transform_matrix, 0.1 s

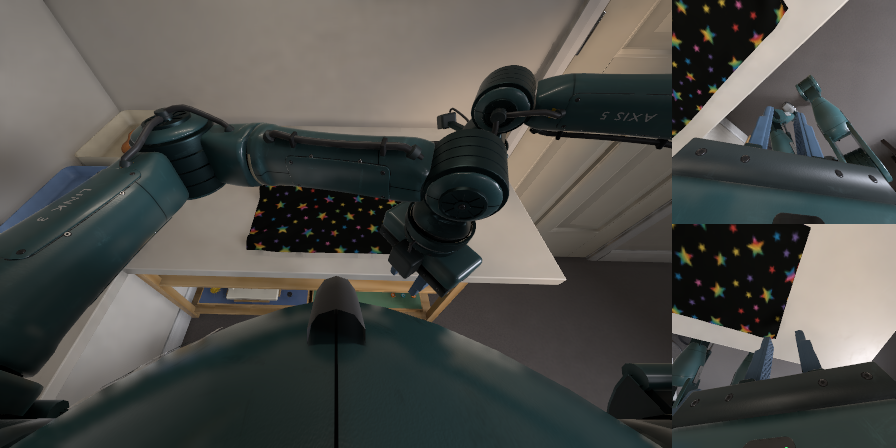R 424 -208 894, 4 -2 -100, 49 -87 4, 32. L 282 -108 898, 5 1 -100, -82 -57 -4, 30. Base. Head 0 52. Camera 105 0 1251, 62 0 -78, 0 -100 0
right matrix: 0.871 0.490 0.039 0.424 0.491 -0.871 -0.018 -0.208 0.025 0.035 -0.999 0.894; gripper: 0.032
left matrix: 0.567 -0.822 0.048 0.282 -0.824 -0.567 0.008 -0.108 0.020 -0.044 -0.999 0.898; gripper: 0.030
base: 0.000 0.000 0.000
head: 0.001 0.900

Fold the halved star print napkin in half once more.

right matrix: 0.920 0.392 0.011 0.424 0.392 -0.920 -0.003 -0.203 0.009 0.007 -1.000 0.891
left matrix: 0.641 -0.768 0.011 0.263 -0.768 -0.641 0.002 -0.142 0.006 -0.010 -1.000 0.895
head: 0.003 0.898
